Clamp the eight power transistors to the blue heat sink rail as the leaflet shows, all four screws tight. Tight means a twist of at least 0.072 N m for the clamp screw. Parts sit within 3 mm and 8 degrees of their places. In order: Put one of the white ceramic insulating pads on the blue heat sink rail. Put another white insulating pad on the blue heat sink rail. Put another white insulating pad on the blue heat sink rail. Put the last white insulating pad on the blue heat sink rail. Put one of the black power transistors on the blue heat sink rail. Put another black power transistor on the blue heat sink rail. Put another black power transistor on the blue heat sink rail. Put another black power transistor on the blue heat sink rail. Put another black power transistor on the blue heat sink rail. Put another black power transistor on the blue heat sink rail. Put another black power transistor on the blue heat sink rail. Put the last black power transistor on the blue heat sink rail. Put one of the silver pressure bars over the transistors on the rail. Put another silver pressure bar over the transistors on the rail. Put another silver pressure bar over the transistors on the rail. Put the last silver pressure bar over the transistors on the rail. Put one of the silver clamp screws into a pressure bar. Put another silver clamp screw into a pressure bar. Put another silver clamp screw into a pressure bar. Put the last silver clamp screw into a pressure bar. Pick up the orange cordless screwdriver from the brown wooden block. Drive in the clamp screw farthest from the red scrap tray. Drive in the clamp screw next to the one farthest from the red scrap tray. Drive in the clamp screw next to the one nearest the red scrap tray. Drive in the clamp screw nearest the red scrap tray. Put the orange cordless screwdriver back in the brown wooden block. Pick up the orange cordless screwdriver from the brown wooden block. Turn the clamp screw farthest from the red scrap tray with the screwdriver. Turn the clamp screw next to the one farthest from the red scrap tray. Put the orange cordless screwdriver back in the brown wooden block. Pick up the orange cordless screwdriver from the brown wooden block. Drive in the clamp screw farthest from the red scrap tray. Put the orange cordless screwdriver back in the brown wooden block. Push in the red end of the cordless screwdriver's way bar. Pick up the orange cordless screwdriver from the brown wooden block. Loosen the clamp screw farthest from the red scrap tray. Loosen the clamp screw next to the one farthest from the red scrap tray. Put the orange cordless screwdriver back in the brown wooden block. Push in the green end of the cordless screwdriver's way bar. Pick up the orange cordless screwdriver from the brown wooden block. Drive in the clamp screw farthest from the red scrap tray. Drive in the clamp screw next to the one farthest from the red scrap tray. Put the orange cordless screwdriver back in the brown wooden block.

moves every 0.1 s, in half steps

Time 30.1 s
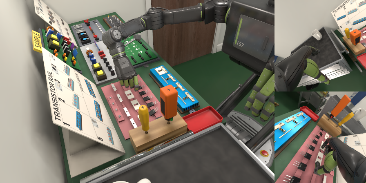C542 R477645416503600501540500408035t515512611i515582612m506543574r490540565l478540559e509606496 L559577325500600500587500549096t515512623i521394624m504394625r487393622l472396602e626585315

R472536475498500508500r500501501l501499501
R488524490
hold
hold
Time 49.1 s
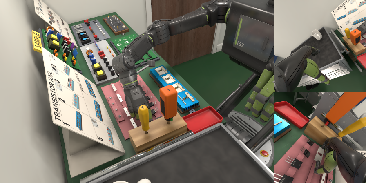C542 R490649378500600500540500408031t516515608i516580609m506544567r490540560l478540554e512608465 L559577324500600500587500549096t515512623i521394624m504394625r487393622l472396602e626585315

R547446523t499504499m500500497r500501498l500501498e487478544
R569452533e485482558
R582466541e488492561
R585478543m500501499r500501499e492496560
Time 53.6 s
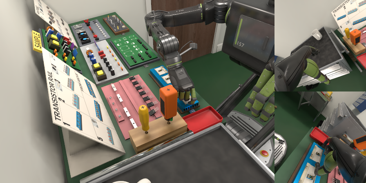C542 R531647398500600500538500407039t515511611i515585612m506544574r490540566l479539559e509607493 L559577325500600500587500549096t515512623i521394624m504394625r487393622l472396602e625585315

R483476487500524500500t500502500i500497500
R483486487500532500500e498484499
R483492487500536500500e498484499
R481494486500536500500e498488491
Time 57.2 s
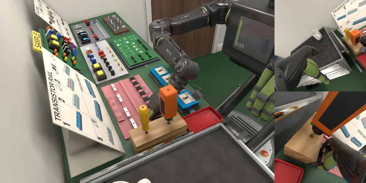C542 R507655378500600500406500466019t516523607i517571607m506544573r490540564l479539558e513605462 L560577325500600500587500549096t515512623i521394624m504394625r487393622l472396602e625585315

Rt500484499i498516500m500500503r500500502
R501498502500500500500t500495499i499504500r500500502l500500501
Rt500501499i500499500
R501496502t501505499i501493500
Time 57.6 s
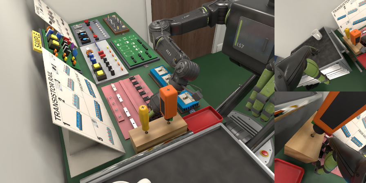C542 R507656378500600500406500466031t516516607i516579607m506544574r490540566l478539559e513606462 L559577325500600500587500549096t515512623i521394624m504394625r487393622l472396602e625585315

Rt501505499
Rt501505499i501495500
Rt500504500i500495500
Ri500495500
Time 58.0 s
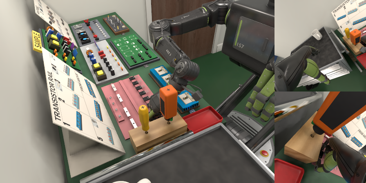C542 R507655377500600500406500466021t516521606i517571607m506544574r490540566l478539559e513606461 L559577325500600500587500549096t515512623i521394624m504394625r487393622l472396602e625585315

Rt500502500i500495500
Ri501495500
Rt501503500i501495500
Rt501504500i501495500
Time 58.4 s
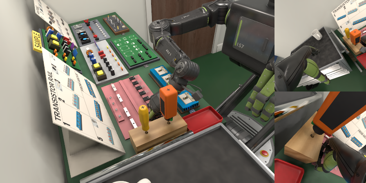C542 R507655377500600500406500466015t517525606i518565608m506544574r490540566l478539559e513606461 L559577325500600500587500549096t515512623i521394624m504394625r487393622l472396602e625585315

Rt501504500i500501500
Rt500504500
Rt500501500i499500500
Rt500500499i500496499m500500499r500500499
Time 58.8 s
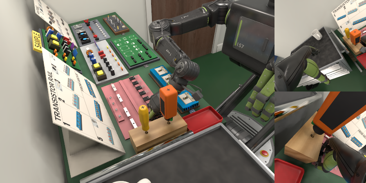C542 R507655377500600500406500466012t517528606i517566607m506544574r490540566l478539559e513606461 L559577325500600500587500549096t515512623i521394624m504394625r487393622l472396602e625585315

Rt500501499i501494499m500500497r500500497l500500497
Rt500502499l501500497
R501496502t500504499m500500497r500500497
R499488502i500496499m500500497r500500497l501501498
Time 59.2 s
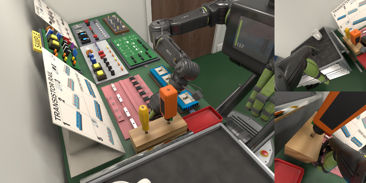C542 R507655377500600500406500466011t517528607i518564607m506544571r490540563l479540556e513606461 L559577325500600500587500549096t515512623i521394624m504394625r487393622l472396602e625585315

R501476502m500500497l500500498
R508462507m500500497r500500497l500500498
R519454514m500500497l500500498
R542454527500496500500e494472513
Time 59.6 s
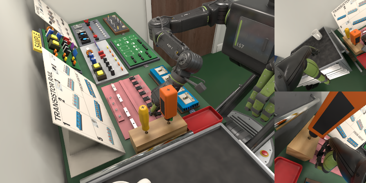C542 R510647379500600500406500466011t518528607i518563607m506544567r490540559l479540553e512602462 L559577324500600500587500549096t515512623i521394624m504394625r487393622l472396602e625585315

R563458542m500501498r500501498l500501499
R573470549500496500500
R575484550500494500500
R577498550502494499500m500500499r499501499l500501499e498486508
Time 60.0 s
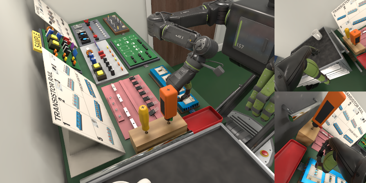C542 R526642389499600499408499462011t518528607i518563607m506545565r490541558l478541553e511599466 L559577325500600500587500549096t515512623i521394624m504394625r487393622l472396602e625585315

R575508550502496499500e498460506
R557518540e502462499
R538526526501498498500e504488495
R519518512
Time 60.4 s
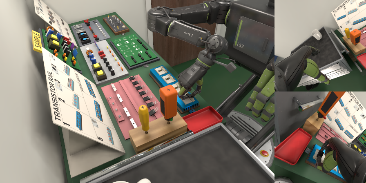C542 R537646396500600500408500460011t518528607i518563607m506545564r490542557l478542552e511594466 L559577325500600500587500549096t515512623i521394624m504394625r487393622l472396602e625585315

hold
hold
hold
R498504499500486500500
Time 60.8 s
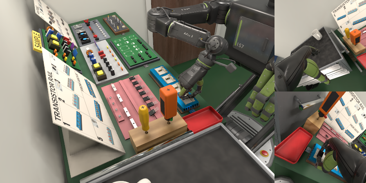C542 R536647396500600500410500456011t518528607i518563607m506545564r490542557l478542552e511594467 L559577324500600500587500549096t515512623i521394624m504394625r487393622l472396602e625585315

R497510497500474500500
R496512499500482500500
R500510500
R499512502
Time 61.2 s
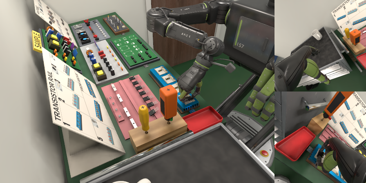C542 R536649395500600500414500449011t517529606i517565608m506545564r490542557l478542552e511595469 L560576325500600500587500549096t515512623i521394624m504394625r487393622l472396602e625585315

R499512502500500500500
hold
R498508501
hold
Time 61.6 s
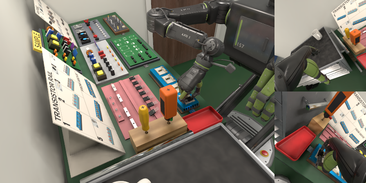C542 R536649395500600500414500449011t517529605i517566609m506545564r490542557l478542552e510596469 L560577325500600500587500549096t515512623i521394624m504394625r487393622l472396602e625585315

hold
R498502501
R498496501t500500501i501493497r500501500
R496490499499504502500
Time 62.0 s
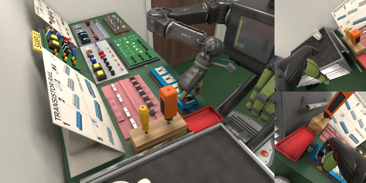C542 R536649395500600500414500449011t517528606i517565608m506545564r490542557l478542552e510595469 L559577325500600500587500549096t515512623i521394624m504394625r487393622l472396602e625585315

R494488498499506502500
R490488497500508500500
R488490498500510500500
Rt501503498
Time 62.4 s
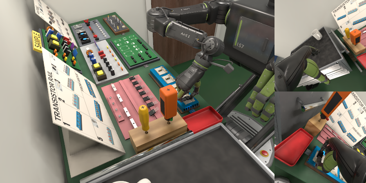C542 R534647394500600500411500455011t517528607i518563607m506545564r490542557l478542552e511594468 L559577324500600500587500549096t515512623i521394624m504394625r487393622l472396602e625585315

R498498501
hold
hold
R503500503500510500500
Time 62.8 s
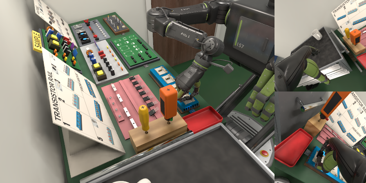C542 R534647394500600500410500456011t518528607i518563607m506545564r490542557l478542552e511594468 L559577325500600500587500549096t515512623i521394624m504394625r487393622l472396602e625585315

R508500502498516499500
R506500502498510499500
R503502503500504500500
R501504502
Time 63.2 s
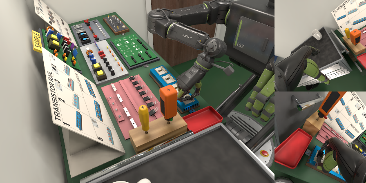C542 R535648394500600500408500462011t518528607i518563607m506545564r490542557l478542552e511595465 L559577325500600500587500549096t515512623i521394624m504394625r487393622l472396602e625585315

R501506502
R503506503
R503504503
Re501496498
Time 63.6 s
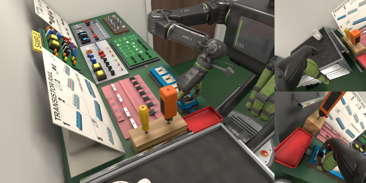C542 R535649395500600500408500462011t518528607i518564608m506545564r490542557l478542552e511595465 L559577325500600500587500549096t515512623i521394624m504394625r487393622l472396602e625585315

hold
hold
hold
R499502502
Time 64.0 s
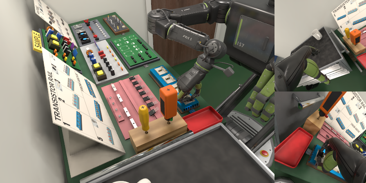C542 R535649394500600500408500462011t518528607i518564608m506545564r490542557l478542552e511595465 L559577325500600500587500549096t515512623i521394624m504394625r487393622l472396602e625585315

hold
R498504501
R498506501
hold
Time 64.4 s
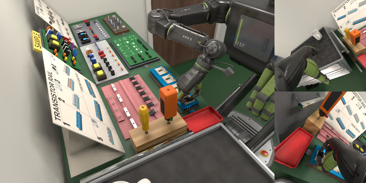C542 R535649394500600500408500462011t517528606i518564608m506545564r490542557l478542552e511595465 L560577325500600500587500549096t515512623i521394624m504394625r487393622l472396602e625585315

R498506501
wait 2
R499506504t500502499i501496498
Rt500501500i500499500
Rt500499500i500501500
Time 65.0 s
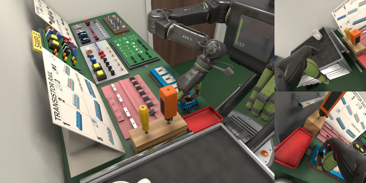C542 R535649394500600500408500462011t517529606i518565608m506545564r490542557l478542552e511596465 L560577325500600500587500549096t515512623i521394624m504394625r487393622l472396602e625585315

Rt500496500i500503500
Rt500495501i500503500
hold
Rt499496502
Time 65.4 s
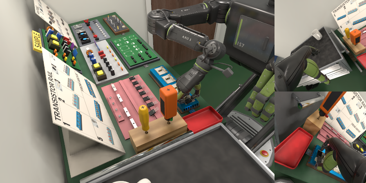C542 R534649394500600500408500462015t517526605i517568608m506545564r490542557l478542552e511596465 L559577325500600500587500549096t515512623i521394624m504394625r487393622l472396602e625585315

Rt499496502
Rt499495502
R503502505
R503498505t499495502
R503492505
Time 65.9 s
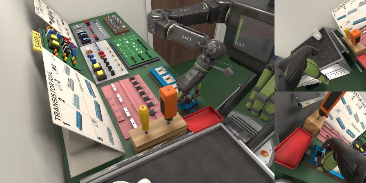C542 R534649394500600500407500462019t517523606i517569608m506545564r490542557l478542552e511596465 L559577325500600500587500549096t515512623i521394624m504394625r487393622l472396602e625585315

R498486506t499496502
R485474502t500500501i499501500m500500502r500499501l500499501
R468470495t501503499i500501499m500499505r500500503l500498504
R445474488499502502500t501503499m500499507r500500504l500499503
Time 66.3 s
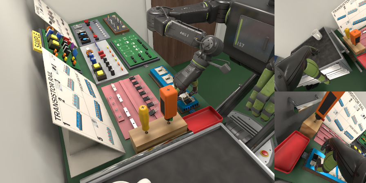C542 R527644393500600500407500462018t517523606i517569608m506544569r490542560l478540555e511593468 L559577325500600500587500549096t515512623i521394624m504394625r487393622l472396602e625585315

R425484486m500500506r500499503l500500503
R415490485498502499500t500501500m500500504r500500502l500500503e494496525
R413494484m500500503r500500502l501500502e496498520
R418502481r500500502l501500502e498500512
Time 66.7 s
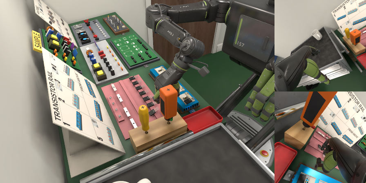C542 R511643389500600500407500463017t517524606i517570608m506544574r490542563l478540557e510592472 L559577325500600500587500549096t515512623i521394624m504394625r487393622l472396602e625585315

R424510483499502502500r500500502
R443518487r500500502
R465522491l500499501
R484516499r500499501
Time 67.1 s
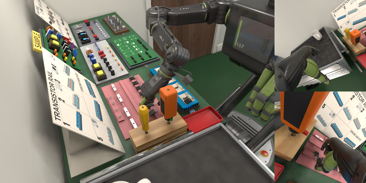C542 R500647387500600500407500464017t517524606i517570608m506544574r490541565l478540559e510595472 L559577325500600500587500549096t515512623i521394624m504394625r487393622l472396602e625585315

Rr500499501
R501500502
hold
R501500502t500495500i499506500
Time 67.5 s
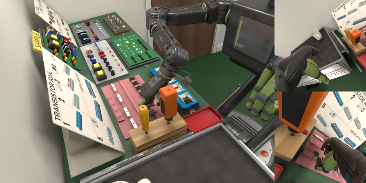C542 R500648387500600500407500464018t517524606i517570608m506544574r490540566l478539559e510595472 L559577325500600500587500549096t515512623i521394624m504394625r487393622l472396602e625585315

R501508502498496499500t499492500i499508500
R501520502498492499500i499507500
R501528504500494500500
R499530504
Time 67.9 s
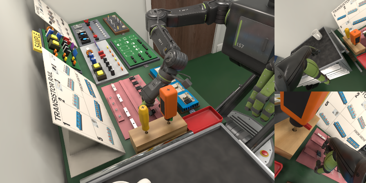C542 R500653387500600500408500460029t516517607i516578608m506544574r490540566l478539559e510598473 L559577325500600500587500549096t515512623i521394624m504394625r487393622l472396602e625585315

R499526502
R503522503t500499500
R510514507
R516504509
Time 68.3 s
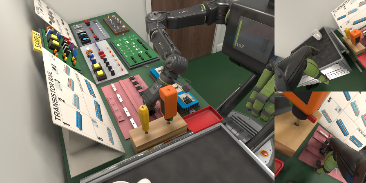C542 R501657387500600499408500461030t516516607i516578607m506544574r490540566l478539559e509601473 L559577325500600500587500549096t515512623i521394624m504394625r487393622l472396602e625585315

R514498508
R508498507
R507496504
R507492504i500498500
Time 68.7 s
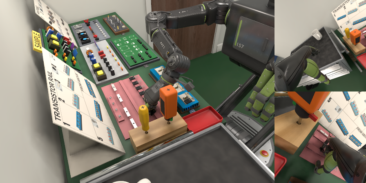C542 R502656388500600500408500461031t516516607i516580608m506544574r490540566l478539559e509601474 L559577324500600500587500549096t515512623i521394624m504394625r487393622l472396602e625585315

R507490504i500497500
R503486505
R499484502
R496480501
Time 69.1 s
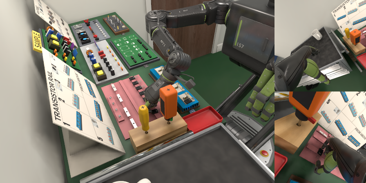C542 R503654388500600500408500460029t516516607i516577608m506544574r490540566l478539559e509600474 L559577325500600500587500549096t515512623i521394624m504394625r487393622l472396602e625585315

R496476501i500501500e501484498
R495472503e500482500
R498480501500498500500e501488502
R499492502 Le502500501
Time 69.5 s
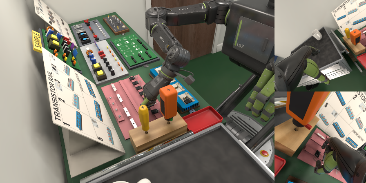C542 R502650388500600500408500460030t516516607i516578608m506544574r490540566l478539559e509596474 L559577325500600500587500549096t515512623i521394624m504394625r487393622l472396602e625585315

hold
hold
hold
hold
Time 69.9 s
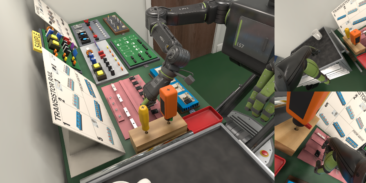C542 R502650388500600500408500460030t516516607i516578608m506544574r490540566l478539559e509596474 L559577324500600500587500549096t515512623i521394624m504394625r487393622l472396602e626585315

R502510501500512500500
R504522499500522500500
R504526499500516500500
R501522502500506500500
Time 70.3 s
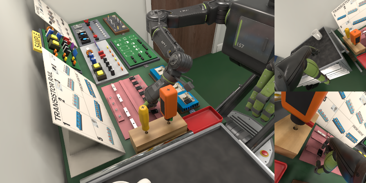C542 R502654388500600500405500470030t516516607i516578608m506544574r490540566l478539559e510598471 L559577324500600500587500549096t515512623i521394624m504394625r487393622l472396602e626585315

R501510502
R501502502
hold
hold
R502496501
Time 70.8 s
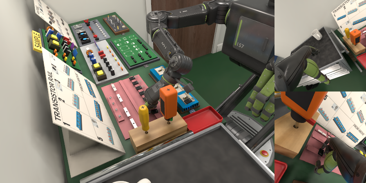C542 R503655388500600500405500470030t516516607i516578608m506544574r490540566l478539559e510599471 L559577325500600500587500549096t515512623i521394624m504394625r487393622l472396602e625585315

hold
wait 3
R501496502
hold
hold
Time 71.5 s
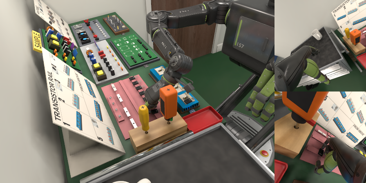C542 R503655388500600500405500470030t516516607i516578608m506544574r490540566l478539559e510599471 L559577325500600500587500549096t515512623i521394624m504394625r487393622l472396602e625585315

hold
Rt501505500i501495500
hold
Ri500495500
Rt500499500i500499500
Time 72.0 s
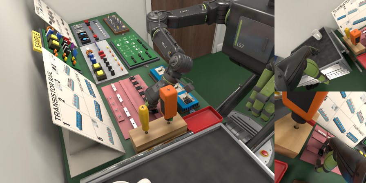C542 R503655388500600500405500470025t517519607i516574608m506544574r490540566l478539559e510599471 L559577325500600500587500549096t515512623i521394624m504394625r487393622l472396602e625585315

Rt499501499i500497499m500500499r500500499
Rt500503499i501496499m500500497r500500497l501500497
hold
Rt500504499m500500497r500500497
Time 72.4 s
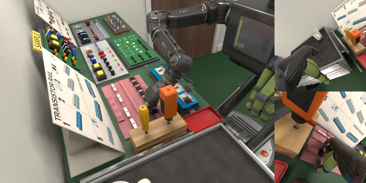C542 R503655388500600500405500470025t517519607i517573608m506544571r490540563l479539557e510599471 L559577325500600500587500549096t515512623i521394624m504394625r487393622l472396602e625585315

Ri500496499m500500497r500500497l501501498
Rm500500497l501501498
Rt500504499m500500497r500500497l500501498
R499492502
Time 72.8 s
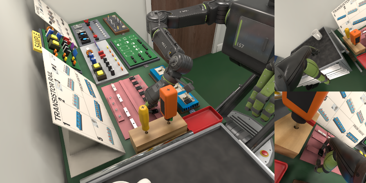C542 R503655388500600500405500470024t517519607i516573608m506544568r490540560l479540554e510599471 L559577325500600500587500549096t515512623i521394624m504394625r487393622l472396602e625585315

R499482504m500500497r500501498l500501498
R503470505
R510460507
R530456518500498500500m500501499r500501499
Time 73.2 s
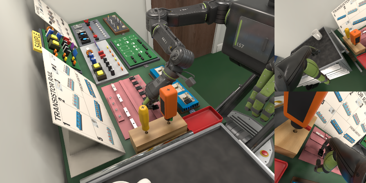C542 R504648389500600500405500470024t517519607i516573608m506544565r490541558l479541553e510596471 L559577325500600500587500549096t515512623i521394624m504394625r487393622l472396602e625585315

R555458531500494500500
R572466538500492500500
R582480541500492500500e498486514
R583492542500492500500e501488504
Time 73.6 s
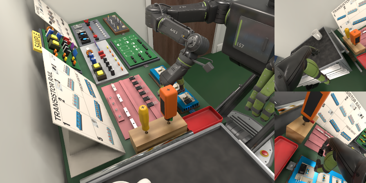C542 R520642396499600499407499464025t517519607i516573608m506545565r490542558l479541553e510593475 L559577325500600500587500549096t515512623i521394624m504394625r487393622l472396602e625585315

R582504541501492498500e499498502
R567516533501492498500e502506492
R545524524
R524520516
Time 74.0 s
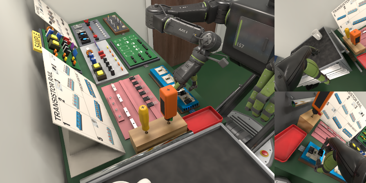C542 R533646403500600499408500460025t517519607i516573608m506545565r490542558l479541553e510593474 L559577325500600500587500549096t515512623i521394624m504394625r487393622l472396602e625585315

R508508507
hold
R501500502500498500500
hold
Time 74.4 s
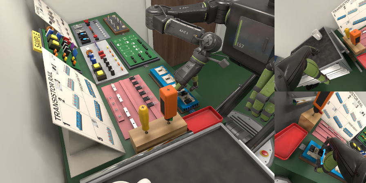C542 R533647403500600499408500460025t517519607i516573608m506545565r490542558l479541553e509594474 L559577325500600500587500549096t515512623i521394624m504394625r487393622l472396602e625585315

hold
R500498500500498500500
R500500500500496500500
R499504502500496500500
